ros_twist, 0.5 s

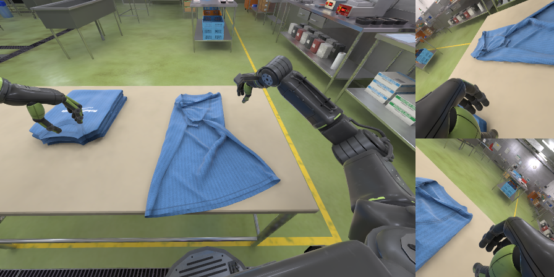R 632 -292 935, 21 0 -98, 98 1 21, 27, tips 15 27 124, 21 68 125, 4 70 125, -13 68 122, -28 70 109. L 539 311 984, 0 0 -100, -63 77 0, 41, tips 15 -19 124, 21 -75 125, 4 -75 125, -12 -75 122, -28 -78 109. Base. Head -13 47. Camera 101 -18 1301, 66 -15 -73, -23 -97 0

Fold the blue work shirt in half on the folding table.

right_twist: {linear: {x: -0.039, y: -0.110, z: -0.001}, angular: {x: 0.01, y: -0.08, z: -0.12}}
right_gripper: {position: 0.013}
right_thumb: {thumb_x: 0.002, thumb_y: 0.021, thumb_z: -0.006}
right_index: {index_x: 0.000, index_y: -0.011, index_z: -0.002}
right_middle: {middle_x: 0.000, middle_y: -0.008, middle_z: -0.001}
right_ring: {ring_x: 0.000, ring_y: -0.003, ring_z: 0.000}
right_little: {little_x: 0.000, little_y: -0.002, little_z: 0.000}
left_twist: {linear: {x: 0.000, y: -0.001, z: 0.001}, angular: {x: 0.00, y: 0.00, z: 0.00}}
left_gripper: {position: 0.041}
left_thumb: {thumb_x: 0.000, thumb_y: 0.000, thumb_z: 0.000}
left_index: {index_x: 0.000, index_y: 0.000, index_z: 0.000}
left_middle: {middle_x: 0.000, middle_y: 0.000, middle_z: 0.000}
left_ring: {ring_x: 0.000, ring_y: 0.000, ring_z: 0.000}
left_little: {little_x: 0.000, little_y: 0.000, little_z: 0.000}
cmd_vel: {linear: {x: 0.000, y: 0.000}, angular: {z: 0.000}}
head: {pan: 0.00, tilt: 0.00}
